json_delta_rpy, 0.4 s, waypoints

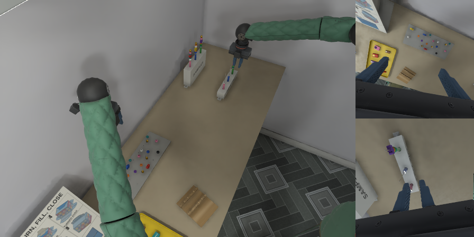R 560 -918 196, 0 -1 -100, -98 21 -1, 21. L 887 -149 422, 0 0 -100, 0 -100 0, 110. Base. Camera 501 206 1123, 22 -56 -80, -94 -33 -2

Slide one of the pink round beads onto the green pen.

{"right": {"position": {"x": 33.1, "y": 141.1, "z": -19.0}, "rotation": {"roll": 0.8, "pitch": 0.2, "yaw": -8.5}, "grip": 0.21}, "left": {"position": {"x": 0.8, "y": -0.2, "z": -0.6}}, "base": {"forward": 0.0, "left": 0.0, "turn_left": -0.1}}
